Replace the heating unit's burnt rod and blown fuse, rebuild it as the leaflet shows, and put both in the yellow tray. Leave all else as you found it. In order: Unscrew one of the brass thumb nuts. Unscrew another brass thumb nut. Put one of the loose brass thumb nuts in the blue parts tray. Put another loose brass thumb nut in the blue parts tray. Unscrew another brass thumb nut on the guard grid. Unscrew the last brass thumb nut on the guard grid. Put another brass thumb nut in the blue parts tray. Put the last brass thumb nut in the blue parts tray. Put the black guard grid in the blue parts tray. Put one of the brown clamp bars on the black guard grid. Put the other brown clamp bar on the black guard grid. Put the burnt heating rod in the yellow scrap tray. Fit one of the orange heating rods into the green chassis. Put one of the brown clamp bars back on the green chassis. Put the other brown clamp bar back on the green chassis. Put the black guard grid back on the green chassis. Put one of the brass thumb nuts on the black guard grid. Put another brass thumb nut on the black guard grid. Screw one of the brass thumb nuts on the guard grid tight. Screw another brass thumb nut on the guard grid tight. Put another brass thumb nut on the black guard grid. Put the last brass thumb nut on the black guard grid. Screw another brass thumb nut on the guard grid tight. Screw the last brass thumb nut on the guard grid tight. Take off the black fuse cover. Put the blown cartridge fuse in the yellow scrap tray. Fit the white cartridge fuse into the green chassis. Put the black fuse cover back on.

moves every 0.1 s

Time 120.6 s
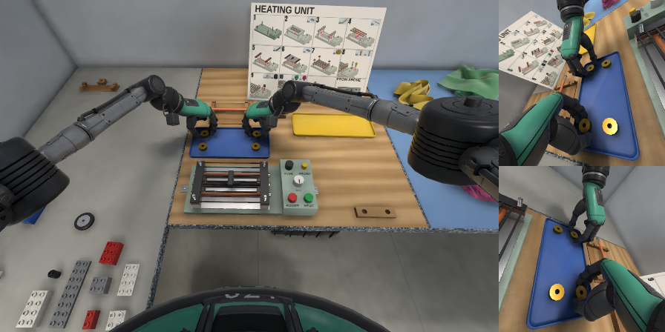C555 R507635376499600500415499552028t515526624i523567625m506569625r490543557l478541552e569556300 L464635378500600500413500450028t516475624i524431625m505433625r490457556l478459552e420566291 E500552

Rt500491500i500506500r500498507l501498506 Lm501495501r500502507l501502506
Rr500499504 Lr500501504l500500503
Ri500503501r500500504l500500503 Lr500500504l500500503
Rm500501501r500499504l500500503 Lt499500500r500500502l500500502
R500494500t501506500i500499500m500498500r500499503 L500494500r500500502
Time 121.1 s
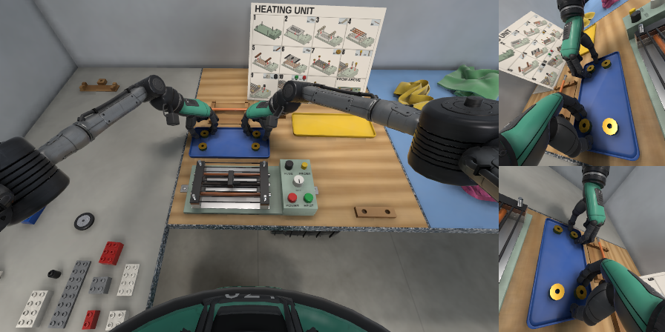C555 R507635376499600501415499552040t515517624i523572625m506572625r490541564l478540558e569556300 L464635378500600500413499450036t515479624i524428625m506428626r490459564l478460557e420566291 E500552

R500486500t501517498i500494499m500493498r500500499l501500499 L500485501r500500502
R501475500t502526494i499488497m500489496r500500497 L500475501l501500501
R502467498t500498501i500502501m500503501r500500501l500499501 L500466499r500501501
R498464490501497500500i500506501m500507502r500500502l500500502 L496464491500502500500
R492467478503493499500r500500502l500500502 L488467480500505500500l500501501
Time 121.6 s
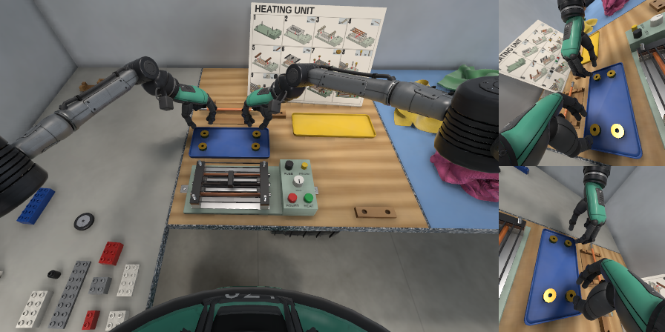C555 R507621374499600501414499550028t516527624i523570625m506570625r490540565l479539559e576548301 L463621377499600500413499451036t515479624i524428625m506428626r490460566l479460559e412562290 E500552

R486478466505489498500e522479497 L480477470499507500500e464492481
R483490458506487498500e518483497 L474489462499508500500e463493475
R483499454506486498500e516489495 L471496458499509500500
R483501452506486498500e513492495 L471496457499509499500
R483501451506485498500e509493497 L473497459499509499500
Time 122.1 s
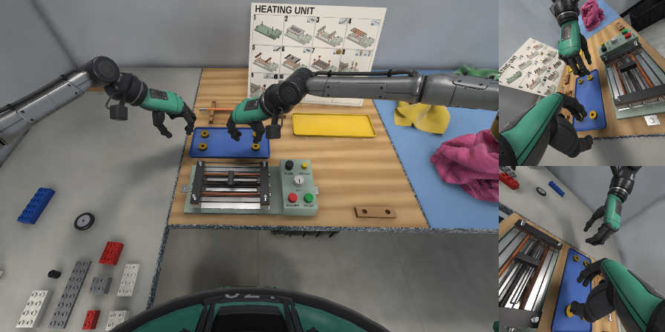C555 R499616353501599513404498529036t515521625i523572625m506572625r490540566l479539560e586540299 L450614357499600500407499464036t515479624i524428625m506428626r490460566l479461560e393559275 E500552

R484499452506485498500e507493498 L476497463499508500500
R485500455506487499500e505496498 L482499471499506500500
R487501460505488499500 L488500481499505500500
R490501469504490499500 L493500490
R493501478503493499500
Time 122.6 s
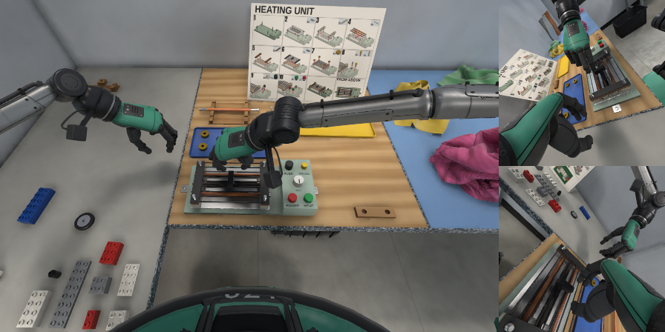C555 R491616331500597525400498505036t515521625i523572625m506572625r490540566l479539560e589538298 L441614344499600500403499474036t515479624i524428625m506428626r490460566l479461560e384555265 E500552

R496500488501496499500
R498500495
hold
hold
R498507500
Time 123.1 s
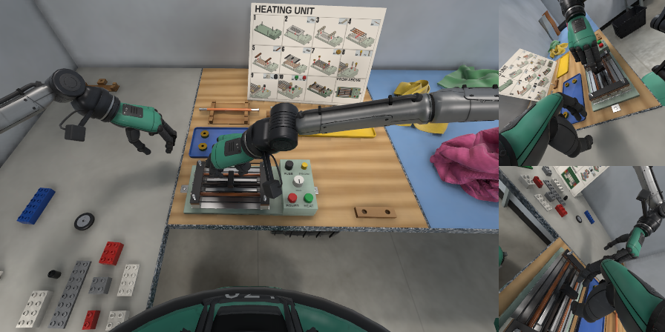C555 R490616327500597526400499501036t515521625i523572625m506572625r490540566l479539560e589538298 L441614344499600500403499474036t515479624i524428625m506428626r490460566l479461560e384555265 E500552

R497515500
R498516500
R499513501
R500508500501500501500
hold
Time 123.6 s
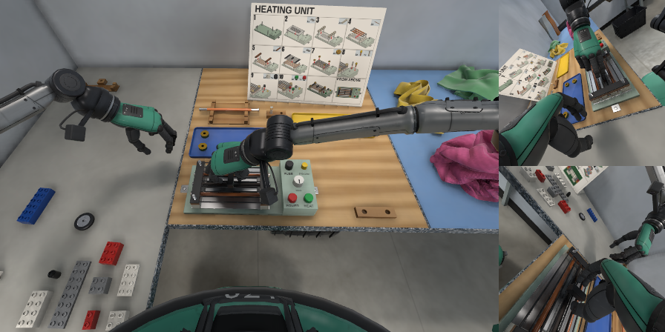C555 R489623328499597526400499501036t515521625i523572625m506572625r490540566l479539560e587543298 L441614344499600500403499474036t515479624i524428625m506428626r490460566l479461560e384555265 E500552

hold
hold
Rt500505500i500498500m500497500
Rt500507500i500495500m500495500
Rm500495500
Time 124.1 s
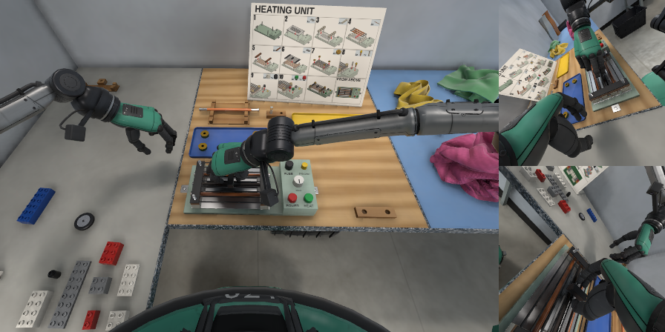C555 R489623328499597526400498501028t515526625i523569625m506569625r490540566l479539560e587543298 L441614344499600500403499474036t515479624i524428625m506428626r490460566l479461560e384555265 E500552

Rt500506500i500495500m500495500
Rt500505500i500495500m500495500
Rt500505500i500495500m500495500
Rt500505500i500495500m500495500
Rt500501500i500495500m500495500
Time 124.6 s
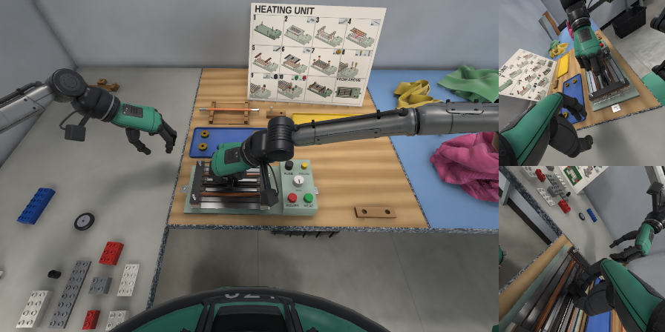C555 R489623328499596526400498501015t515532625i523562625m506562625r490540566l479539560e587543298 L441614344499600500403499474036t515479624i524428625m506428626r490460566l479461560e384555265 E500552

Ri500495500m500495500
R499500499i500495500m500495500
Rt500508498i500498499m500498499
Rt501519494i499495498m500495497r500500498l500500498
Rt503529488i498490495m499490494r500500497
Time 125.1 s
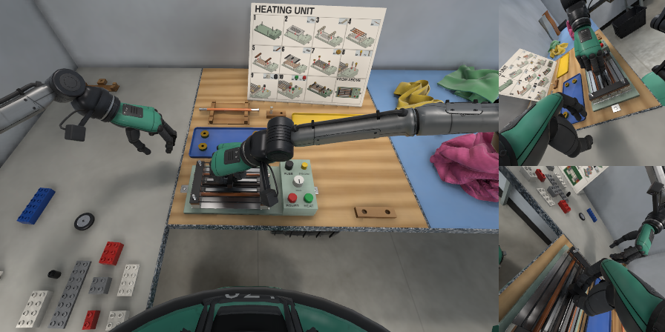C555 R489623327499596526400498501010t515534624i523558625m506559625r490540565l479540559e587543298 L441614344499600500403499474036t515479624i524428625m506428626r490460566l479461560e384555265 E500552

Rt504529487i498488495m499488493l501500497
Ri498487495m499487494r500500497
Rr500500497l501501498
Rl500500498
R500499500r500500497l500500498
R500498500
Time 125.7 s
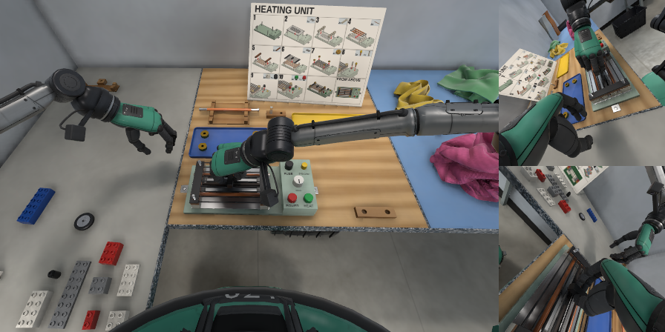C555 R489623327499597526400498501008t515535624i524558625m506558625r490540560l479540555e587543298 L441614344499600500403499474036t515479624i524428625m506428626r490460566l479461560e384555265 E500552

R499495500r500501497l500501498
R499492500
R500490500
R500489500t503528488r499501498l500501498
R500488500
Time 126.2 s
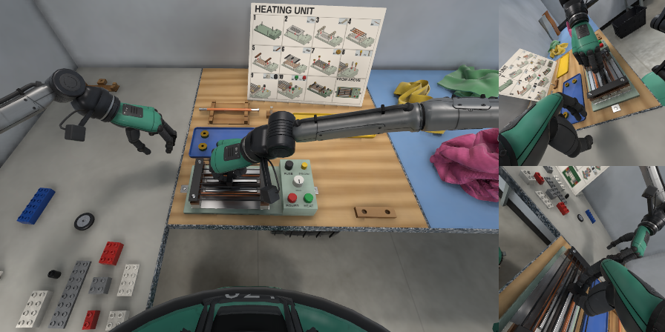C555 R489620328499596526400498501008t515535624i524558625m506558625r490541557l478541552e588541298 L441614344499600500403499474036t515479624i524428625m506428626r490460566l479461560e384555265 E500552

R500487500e500489502
R500491500m499486493r500502499e499490502
Re500499500
hold
hold
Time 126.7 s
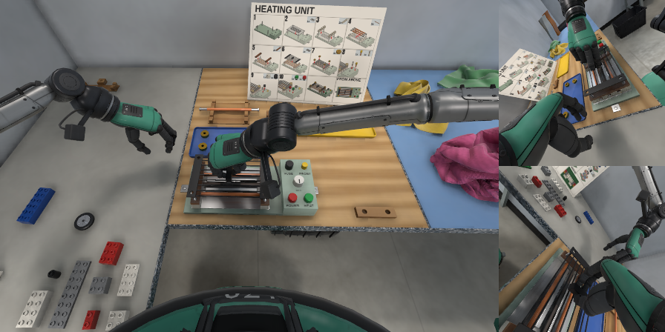C555 R489616328499597526400498501008t515535624i524559625m505558625r490543556l478542551e588539298 L441614344499600500403499474036t515479624i524428625m506428626r490460566l479461560e384555265 E500552

R500499509
R499498520
R498498531
R498499539500499501500
R498499544
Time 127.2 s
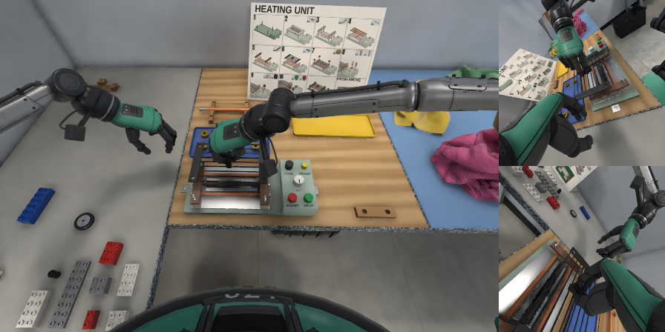C555 R489616340498597526400498501008t515535624i524559625m505558625r490543556l478542551e584538300 L441614344499600500403499474036t515479624i524428625m506428626r490460566l479461560e384555265 E500552

R497499546500499501500
R497499547500499501500
R497500546t504527489i497486494
R497507542501500501500e471517504
R497515534501500501500e469518502
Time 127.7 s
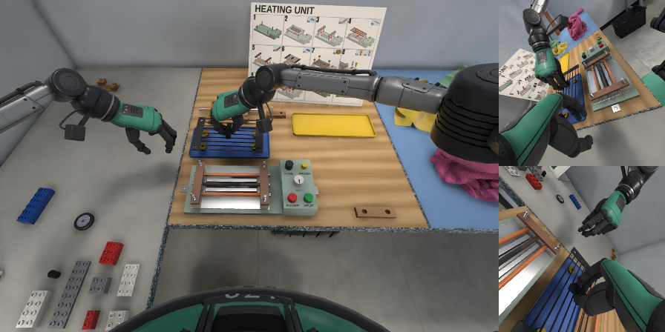C555 R487616363497597525400497500008t515535624i523559625m505558625r490543556l478542551e571547303 L441614344499600500403499474036t515479624i524428625m506428626r490460566l479461560e384555265 E500552

R499522519e476519500
R500525506e486516497
R501522500501500500500e493512497
R501514499e496508498
R501509500e497505499
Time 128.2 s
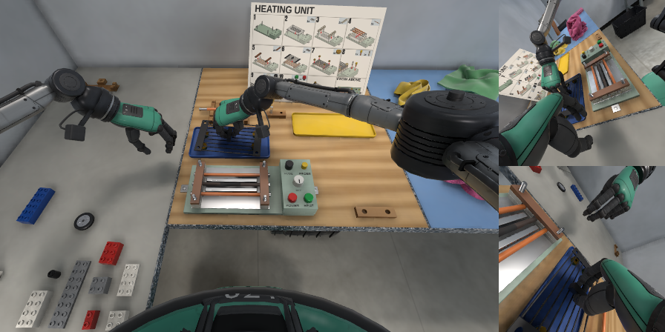C555 R487628370496597525400496499008t516535624i522559625m505558625r490543556l478542551e563555302 L441614344499600499403499474036t515479624i524428625m506428626r490460566l479461560e384555265 E500552

R500506500t502527488m501488493
hold
R500501500
hold
hold
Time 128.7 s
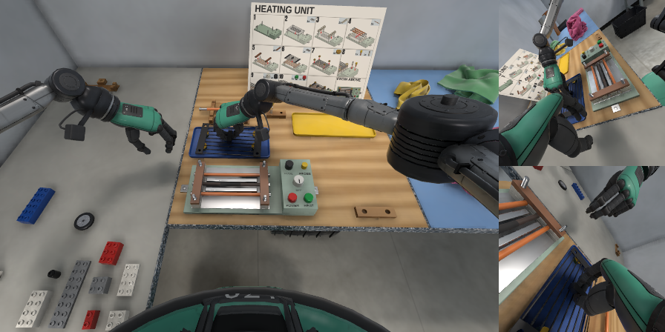C555 R487630370496597526400496500009t516535624i522559625m506558625r490543556l478542551e562556301 L441613344499600500403499474036t515479624i524427625m506427626r490460566l479461560e384555265 E500552

Rt501520493i499489496m499490496 Lt500501500i500499500m500499500
Rt500507498i500496499m500497499
Rt500499500i500501500m500501500
Rt500499500
Rt500498500i499502500m500502500
Rt500498500i499502500m500502500
Rt500494500i500506500m500506500r500499501l500499501
Rt500487500i501511500m500510500r500499502l500500503
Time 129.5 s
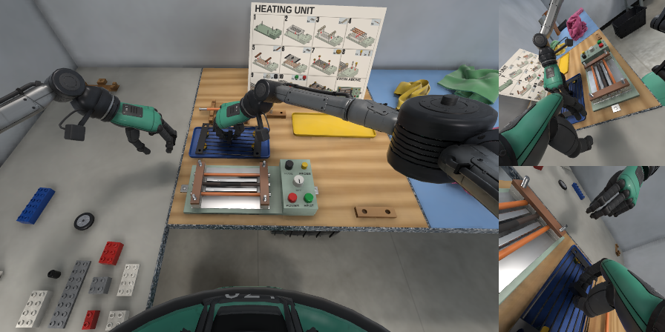C555 R487630370496597526400496500015t515532624i522562625m507561625r490543556l478542551e562556301 L441614344499600500403499474037t515480624i524427625m506427626r490460566l479461560e384555265 E500552

Rm500511500r500498506l500499503
Ri501506500r500499504l501497504
Ri501502500r500497504l501498505
Rr500498503l500500503
Rr500499503l500501503
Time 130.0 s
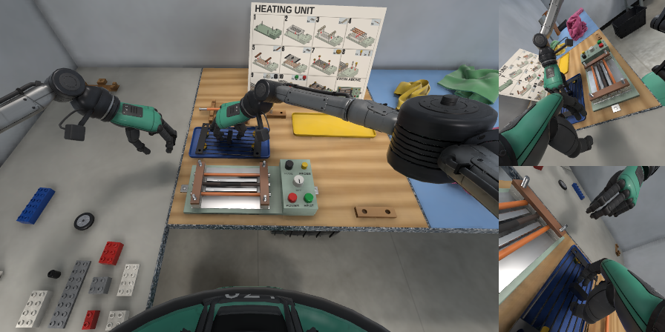C555 R487630370496597526400496500038t515520624i523573626m507573625r490539562l478539557e562556301 L441613344499600500403499474037t515480624i524427625m506427626r490460566l479461560e384555265 E500552

Rr500500502
R500498500r500500502
R500490500r500501502 L504500497500502500500
R501480499l501499501 L509500493500503500500
R503470494499500500500t500501500 L514500490500504500500
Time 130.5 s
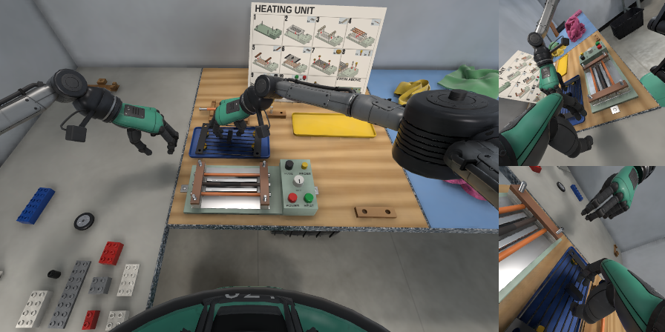C555 R487626370496597526400496500039t515520624i523573626m507573625r490540566l478539559e564554302 L443614342499600499403499476037t515480624i524427625m506427626r490460566l479461560e385555265 E500552

R507467487498500500500 L517501487500505500500
R514479473495500499500e532480499 L521501484500506500500
R521494460493500499500e537484494 L524501483500507500500
R525501454492500499500e539489490 L524502482500507500500
R526502452492500499500e538491487 L523503482500507500500
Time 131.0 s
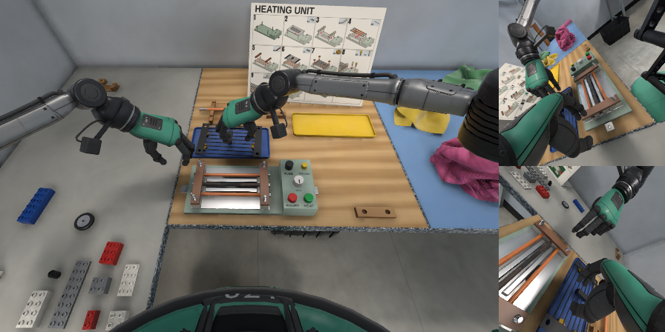C555 R495617354497598518400497500038t515521624i523573626m507573625r490540566l479539560e582544300 L454614334499600500401499488037t515480624i524427625m506427626r490460566l479461560e385557265 E500552

R526503452491501499500e536493485 L521506483500506499500
R526502454491501499500e533493483 L519507486500506499500
R525502456492500499500e530496482 L516507488500505500500
R522502460493500499500e526496483 L514506489500504500500
R517502469494500499500e518497487 L511506491500503500500
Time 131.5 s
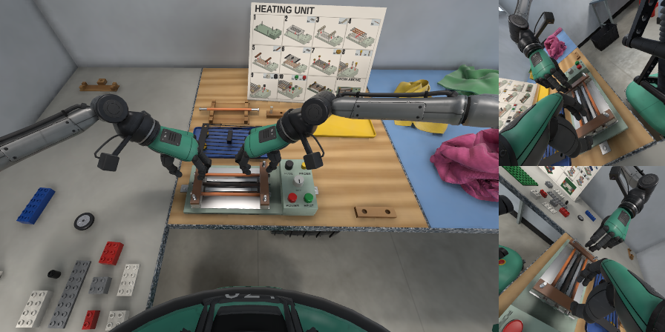C555 R509618329498600504400498502038t515521624i524573626m507573625r490540566l479539560e600540291 L464618327499600500400499498037t515480624i524427625m506427626r490460566l479461560e387559266 E500552

R511501479495500499500e512498491 L508504494500502500500
R505500490e505499496
R502501497
R500500500
L500500500
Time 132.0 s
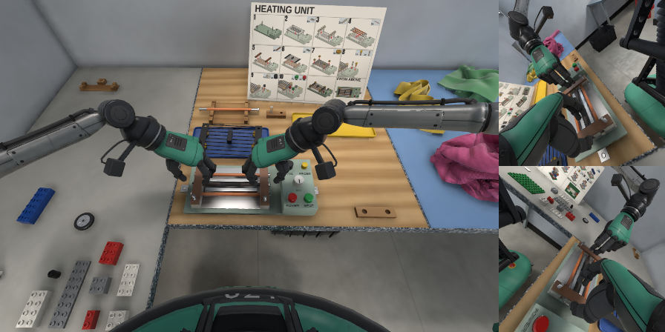C555 R512618323499600500400499502038t515521624i524573626m507573625r490540566l479539560e603540288 L466619325499600500400499500037t515480624i524427625m506427626r490460566l479461560e388560266 E500552

R500501500 L500501499
R500507500 L500507499500501500500
R499513501 L500514499
R499515501499499500500 L501516499
R500514501 L500515499
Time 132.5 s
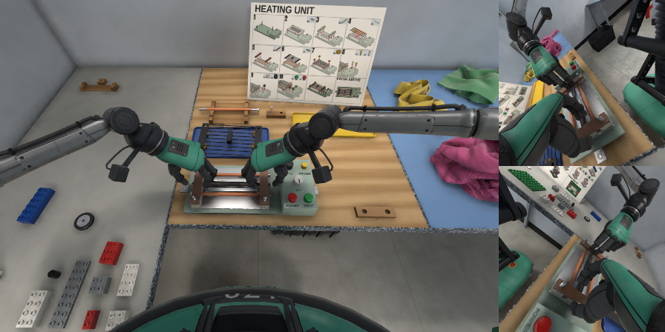C555 R511623324499600499400499501038t515521624i524573626m507573625r490540566l479539560e601543289 L466624325499600500400499501037t515480624i524427625m506427626r490460566l479461560e388562266 E500552

R500512500 L500513500
R500510500 L500510500
R500506500 L500505499
hold
hold
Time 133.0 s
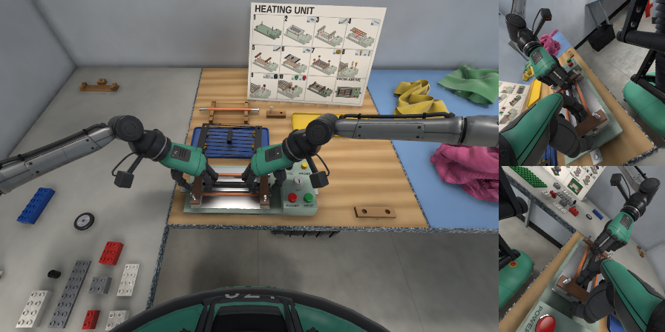C555 R511627324499600499400499501038t515521624i523573625m507573625r490540566l479539560e600545289 L466628325499600500400499501037t515480624i523427625m506427626r490460566l479461560e389564266 E500552

L499502500
Ri500501500 Li500499500
hold
Rt500503500i500497500m500497500 Lt500498500i500502500m500504499
Rt500505500i500495500m500495500 Lt500496500i500504500m500506499
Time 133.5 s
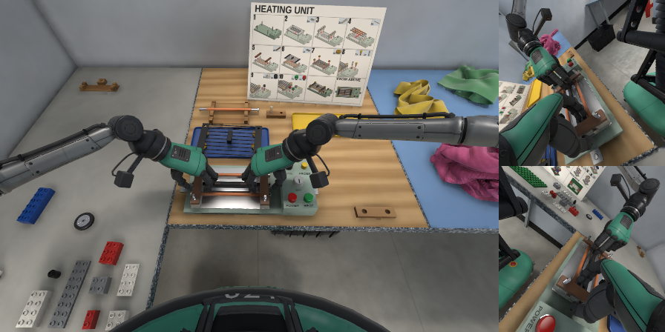C555 R511627324499600499400499501037t516521624i523573625m507573625r490540566l479539560e600545289 L466628325500600500400500501037t515479624i523427625m506428625r490460566l479461560e389564266 E500552

Rm500495500 Lt500496500m500505500
Rt499504500i500495500m500495500 Lt500496500i500504500m500504500
Rt499504500i500495500m500495500 Lt500497500i501504500m500504500
Rt500504500i500495500m500495500 Lt500497500i501504500m500505500
Rt500504500i500495500m500495500 Lt500497500i500504500m500504500
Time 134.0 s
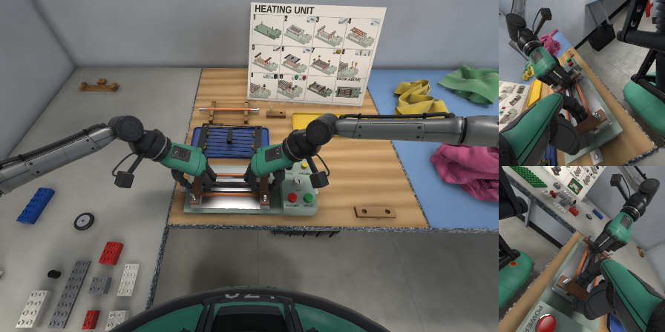C555 R511627324499600499400499501022t515528624i523565626m507565625r490540566l479539560e600545289 L466628325499600500400499500025t515474624i524432625m507435625r490460566l479461560e389564266 E500552

Rt500504500i500494500m499495500 Lt500496500i500505500m500504500
Rt500501500i500499500m499499500 Lt500496500i500505500m500505500
Rt501509497i499496498m499496498r500500499l500500499 Lt500501500i500505500m499500500
Rt502517494i499493497m500493496r500500497l500500497 Li500505500
Rt502519494i499489497m500490496l501500497 L499501500499500500500t500499500i500501500m500501500
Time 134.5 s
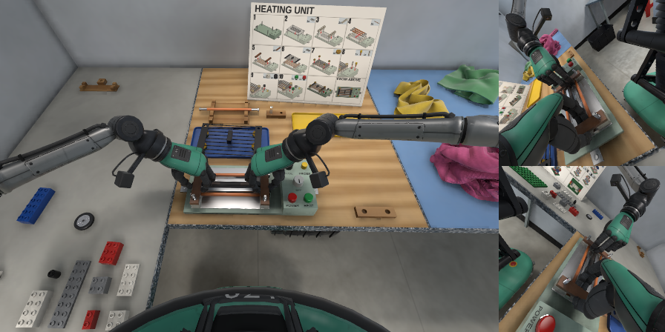C555 R511627324499600499400499501017t515530624i523562625m506562625r490540565l479539559e600545289 L466628325500600500400499501021t515473624i523438626m506437625r490460566l479461560e389564266 E500552

Rt501515496i499490497m500491497r500500497 Lt501490498i500504498m500505498r500499499l500500499
Rr500500497l501501497 Lt502482495i499507497m500509497r500500497l501500497
Ri498491497 Lt502478493i499511496m499511495
Rr500500497l500500498 Lr500500497l501499497
Rm499492497r500500497l500500498 Lm499511496r500500497l501500497
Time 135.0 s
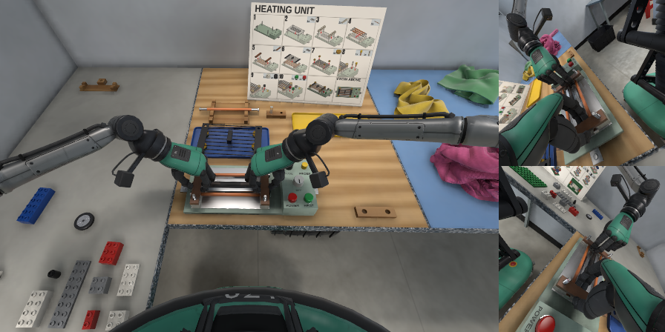C555 R511627324499600499400499501017t515530624i523562625m507562625r490540560l479540555e600545289 L466628325500600500400500500017t515470624i524438625m506438625r490460563l479461557e389564266 E500552

Lr500500497
L500500499r500500497l500500498
R501496500r500501498l500501498 L500496500
R500492500 L499492500r500499497l500499498
R500488501t501517495i499490497m500491496 L499487500
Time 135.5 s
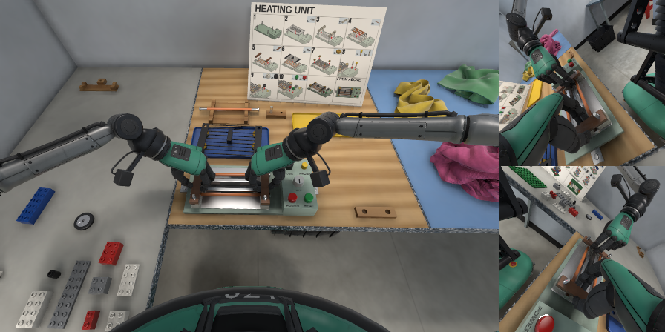C555 R512626324499600499400499501017t515530624i523562625m506562626r490541557l479540552e601544289 L466627325500600499400500501017t515470624i524438625m506438625r490460559l479460554e389563266 E500552

R500484500t501516496i499491498r499501499l500501499e503490500 L499483500t502482494i498509497l500499498
R500483500e503489500 L499481500t502480494i498510497m499512495r499499499
R500484501i499491497r499502499 L500483500l500499499
R500490501 L500489500r500499499
Lt502486496i499506498m500508496r500499499l500499499
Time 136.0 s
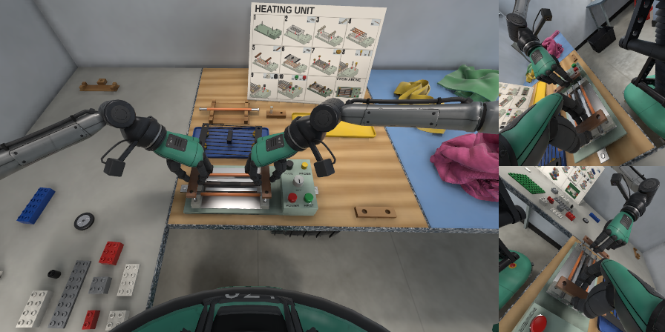C555 R512618325499600499400499501017t515529625i524561626m507562625r490542556l478541551e602540289 L466619325499600500400499500017t515470624i523439625m506439625r490459557l479459551e388561266 E500552

hold
Rt502519494 Lr500499499
R500499501t502522493i498490497m499490496 L500499502r500499499
R499499510501501500500t503523492m499489496 L500499511
R497500522i498489496 L499500523501501500500
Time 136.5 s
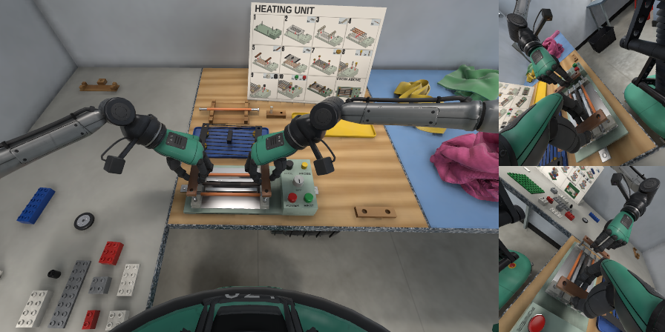C555 R511618327499600500400499502017t515530625i524561626m507562626r490543556l478541551e601541290 L466619327500600500400500500017t515471624i523438625m506439625r490457556l478458551e389561268 E500552

R496500535500502500500m499489495 L497499537501502500500
R496500545501503499500e478504514 L496498547501503500500t501483495i499508498m500509496e523502528
R496499550501503499500e474503516 L497498552502503500500t501481494i499509497m500510496e528500532
R495497550501503499500e471505516 L497498554502502500500t502479493i499510497m499511495e533499533
R495499549502504499500e468507515 L497498553502502500500e538497534
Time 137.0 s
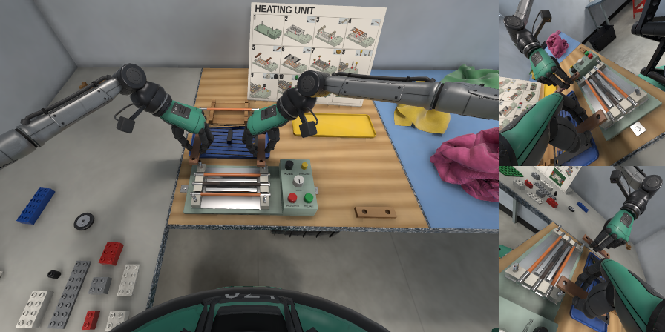C555 R509618347500600500400500506017t515530625i524561625m507562626r490543556l478541551e589544297 L465619349500600501400500505017t515471624i523439625m507439625r490457556l478458551e402563283 E500552

R496503547502504499500e465509513 L498501550502502500500i499509497m499511495e541493533
R497515533e469513509 L499513535502502501500
R498526517 L499525519
R499524507 L499526508
R500517501 L500520501
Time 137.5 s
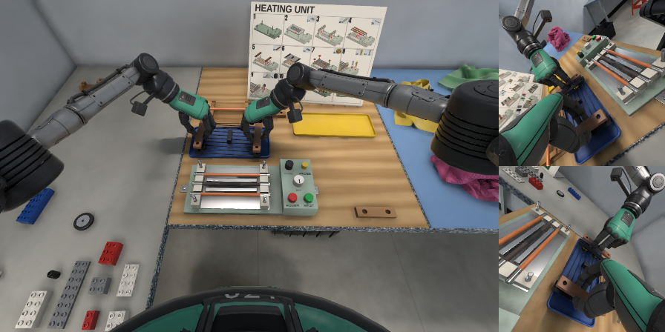C555 R507627365501600501400501510017t515530625i524561625m507562626r490543556l478541551e574551301 L464627368500600502400500508016t515470624i524439625m506439625r490457556l478458551e420562294 E500552

R500512499 L500513499
R500508499 L499508500501500500500
R500504500 L500504500
R500501500501501500500
hold
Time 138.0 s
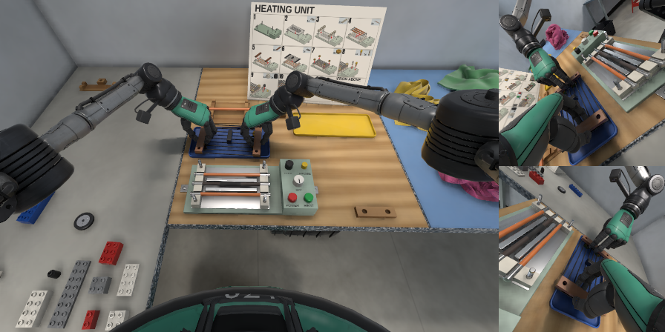C555 R507630365501600502401501510017t515530625i524561625m507561625r490543556l478541551e573553300 L464631368500600503400500508016t515470624i524439625m506439625r490457556l478458551e422563294 E500552

hold
Rt502517495i498492498m499492497 Lt501484495i499507498m500508496
Rt501506498i499497499m500497499 Lt500495499i500502499m500503499
Rt500499500i500501500m500501500 L500500500t500501500i500499500m500499500
Rt500499500m500501500 Lt500501500i500499500
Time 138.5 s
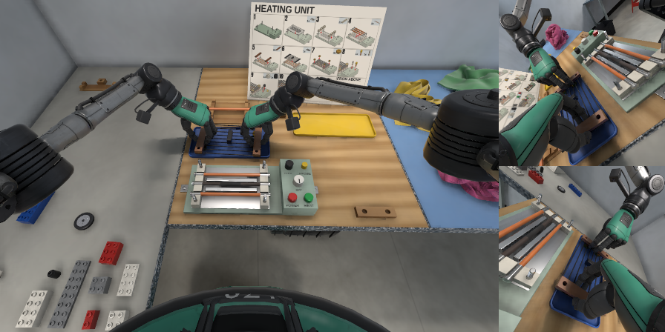C555 R507630365501600502401501511019t515528625i524562625m507562626r490543556l478541551e573553300 L464631368500600503400500508019t515472625i524438625m506438625r490457556l478458551e422563294 E500552

Rt500499500i500502500m500502500 Lt500501500i500498500m500498500
Rt500498500i500502500m500502500 Lt500502500i500497500m500498500
Rt500495500i500506500m500506500r500499501l500499501 Lt500505500i500493500m500493500r500501502l500501501
Rt500492500i500510500m500512500r501497503l501498503 Lt500508500i500491500m500491500r500503503
Rt500494500m500512500r500498506l501498505 Lt500505500m500492500r500502506l500501504
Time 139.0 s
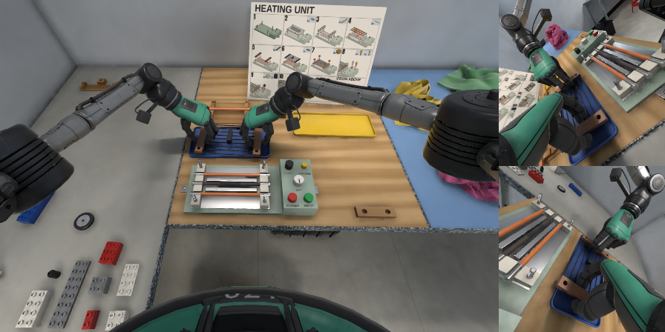C555 R508631365501600502401501511031t515523625i524569625m507569625r490541557l478540552e573553300 L464631368500600503400500508031t515477625i524431625m506431625r490459557l478459551e422563294 E500552

Rm500510500 Lr500501504l500501503
Ri500501500m499506499r500500503 Lr500500503l501501506
Rm499503500r500500502l500500502 Lr500499504l500500503
Rm499500500r500500502 Lr500500504l500500503
Rt500501500m500498500r500500502l500500502 Ll500500502
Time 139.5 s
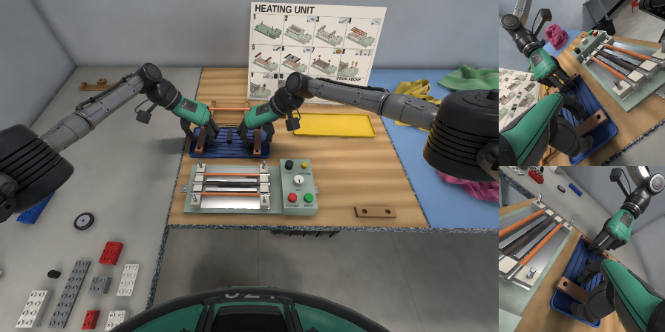C555 R507631365501600502401501511041t515520625i524573625m506579625r490540563l479539557e573553300 L464631368500600503400500508038t515480625i524427625m506427625r490459564l478460557e422563294 E500552

R500498500m500497500r500500502l500500502 L499499500r500500502
R500492500m500497500r500500502 L499493500
R500484498m500497500r500500502 L500484499
R499478493l501500501 L500477494l501501501
R500475489m500498500e516482500 L500475489
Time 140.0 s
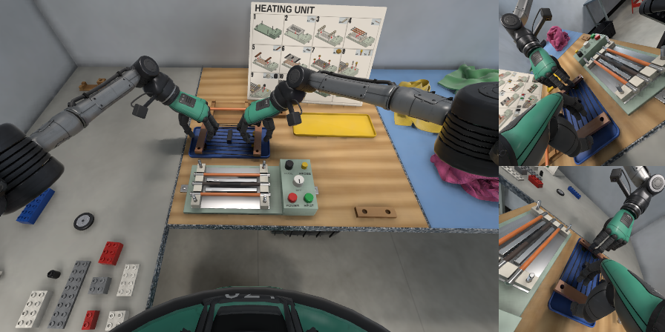C555 R507626364501600502401501511039t515520625i524573625m506575625r490540566l478539559e577550300 L464627368500600503400500508038t515480625i524427625m506427625r490459566l478460559e418562292 E500552

R500478488 L500479488
R500484491 L500485491
R500493495 L500493495
hold
R500500500
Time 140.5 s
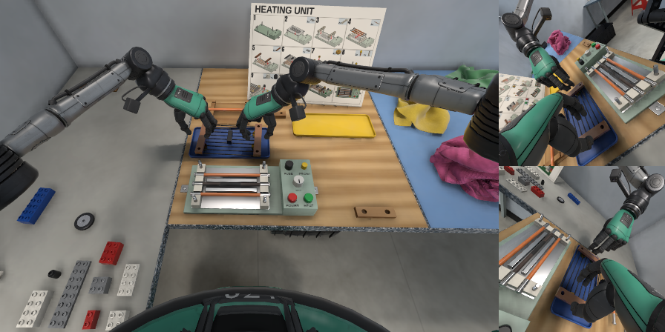C555 R507618360501600502401501511038t515520625i524573625m506573625r490540566l479539560e582545300 L464619364500600504400500508038t515480625i524427625m506427625r490460566l479461560e412561290 E500552

hold
hold
hold
Lt500501500i500498501m500501500
Lt500508501i498490502m499510495
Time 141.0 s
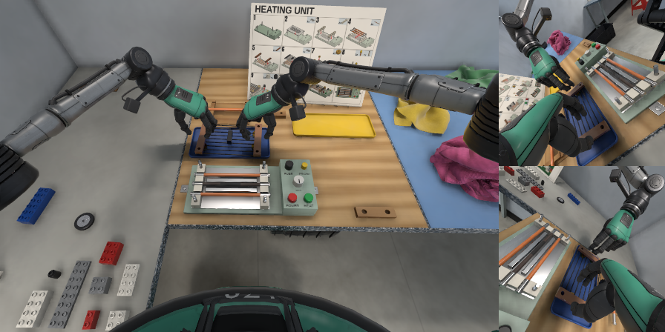C555 R507618360501600502401501511038t515520625i524573625m506573625r490540566l479539560e582545300 L464619364500600503400500508038t515480625i524427625m506427625r490460566l479461560e412561290 E500552

Lt500519501i495479501m499522479
Lt501527499i495473498m500527461
Lt501524497i494478496m501518457
Lt500515497m501507472
Li497496499m501501489
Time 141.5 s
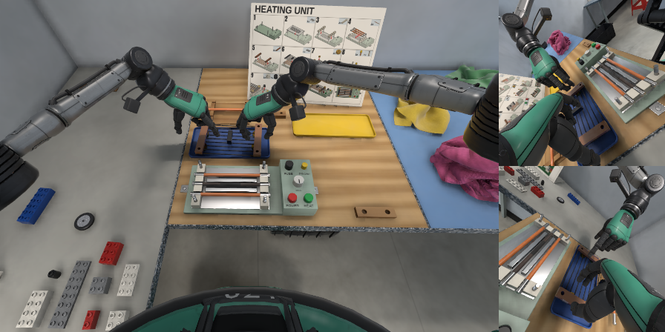C555 R507618360501600502401501511038t515520625i524573625m506573625r490540566l479539560e582545300 L464619364500600503400500508069t515510623i516395624m506456578r490460566l479461560e412561290 E500552

Lm500500497
Lt500501500
hold
Rt500501500i500499500 Lt500498501
R499499497500504500500t500506500i500495500m500495501 L499499497498495499500t500488502i500505502
